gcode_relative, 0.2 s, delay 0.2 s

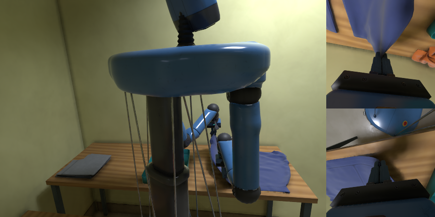R 285 -35 77, 10 3 -99, -56 83 -3, 6. L 578 216 173, 34 19 -92, -55 83 -3, 7. Base. Camera -628 -534 746, 67 70 -25, 71 -70 -7

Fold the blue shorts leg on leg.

T1 G91 G1 X1.5 Y-3.0 Z5.4 A0.7 B-0.6 C0.0 S5.6
T2 G91 G1 X9.7 Y-16.5 Z11.6 A1.0 B-0.5 C0.3 S7.6
